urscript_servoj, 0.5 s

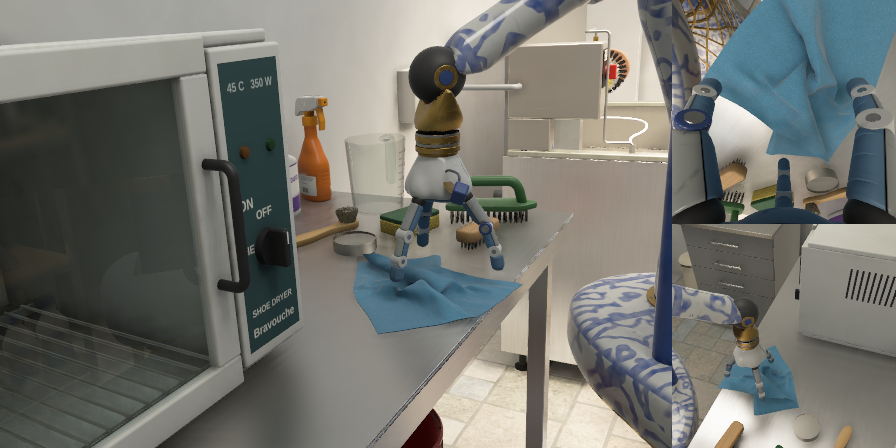R joints -55 12 29 110 -7 59 31, 126 394 44, 1 1 -100, 56 83 1, 142, tips 0 -82 147, 71 41 147, -70 40 147. Torso joints 405. Camera -704 714 374, 93 -20 -30, -23 -97 -7
servoj([-0.9565, 0.2134, 0.5120, 1.9154, -0.1308, 1.0313, 0.5496])
rq_move(0)
set_thumb([0.000, -0.082, 0.147])
set_index([0.071, 0.041, 0.147])
set_middle([-0.070, 0.040, 0.147])
set_torso([0.405])

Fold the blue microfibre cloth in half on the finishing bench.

servoj([-0.9766, -0.0958, 0.5485, 2.2059, -0.0398, 0.9216, 0.7313])
set_index([0.071, 0.040, 0.147])
set_middle([-0.070, 0.040, 0.146])
